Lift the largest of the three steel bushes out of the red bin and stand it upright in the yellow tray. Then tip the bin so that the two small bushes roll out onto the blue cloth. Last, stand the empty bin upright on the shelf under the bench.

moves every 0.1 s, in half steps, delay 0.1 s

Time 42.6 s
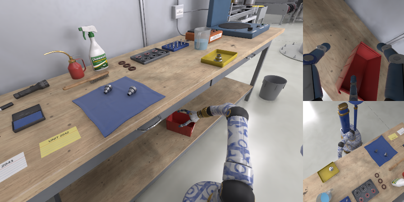C536 R544712472424558530536499593126t500429647i562536647m438536647e593627388

R584500433
R582502435
R575500439
R566502446
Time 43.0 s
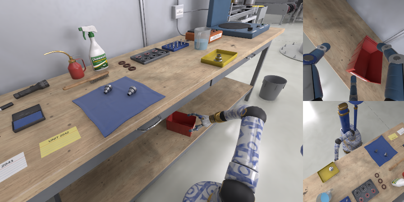C536 R562712459423556530536499593126t500429647i562536647m438536647e605621380

R552502458
R537502472
R519500485
hold
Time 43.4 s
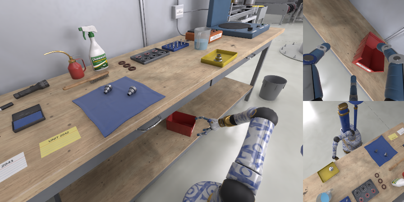C536 R573712450423556530536500593126t500429647i562536647m438536647e611619374

hold
hold
R500500500
hold
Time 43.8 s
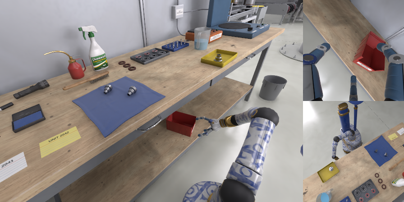C536 R574712449423557530536500593126t500429647i562536647m438536647e611619374

hold
hold
hold
hold
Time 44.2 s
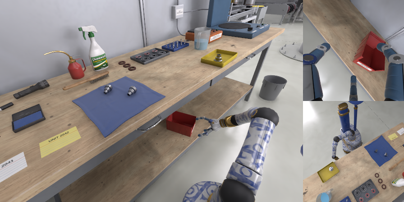C536 R574712449423557529536500593126t500429647i562536647m438536647e611619374

done
